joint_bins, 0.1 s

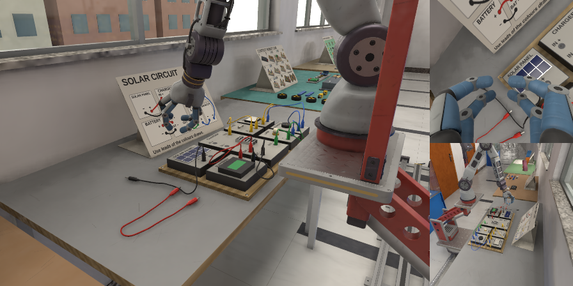R joints -17 27 138 -133 16 -75, 705 89 160, 47 -7 -88, -65 -70 -29, 22, tips 18 -20 130, 18 18 128, -18 18 146, -18 -18 146. Torso joints 496. Base. Camera 131 768 451, 50 -78 -37, -84 -54 -1

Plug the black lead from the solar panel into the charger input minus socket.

123 133 127 124 139 125 45 128 128 128 128 128 128 128 128 128 128 128 128 128 128 128 128
